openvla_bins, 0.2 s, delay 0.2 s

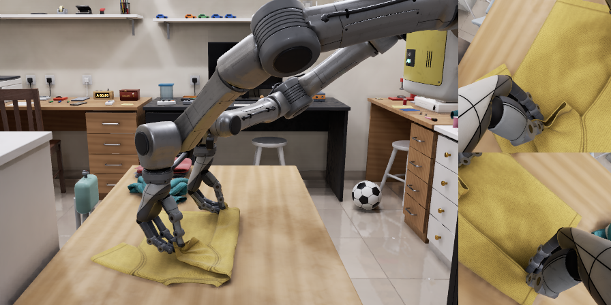R -25 146 1216, 63 76 17, -78 60 16, 0, tips 18 47 132, 25 60 135, 6 58 134, -11 55 132. L -113 199 988, 52 85 -8, 71 -48 -51, 0, tips 18 -47 132, 25 -60 135, 7 -59 134, -11 -56 132. Base. Camera 1222, 0 -97 -24

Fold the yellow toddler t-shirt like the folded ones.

124 127 128 128 125 141 29 127 120 130 129 134 129 128 132 129 128 132 128 124 126 129 134 126 139 32 127 136 129 129 123 129 128 125 128 128 124 128 128 128 128
